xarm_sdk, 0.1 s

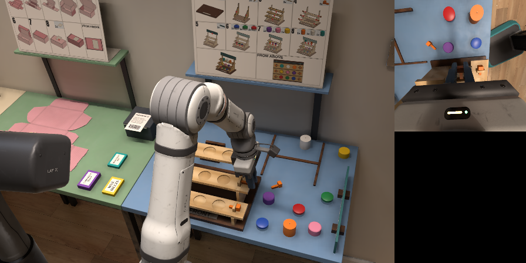R 426 -245 127, -5 -12 -99, -91 41 0, 15. Base. Camera -417 -141 1090, 75 4 -66, -4 -99 -11
arm.set_servo_cartesian([426.3, -245.3, 126.6, -179.9, -7.8, -113.9])
arm.set_gripper_position(116)
base.move(0.0, 0.0, 0.0)

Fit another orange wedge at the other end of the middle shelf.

arm.set_servo_cartesian([426.4, -245.3, 124.4, -179.9, -7.8, -113.9])
arm.set_gripper_position(224)
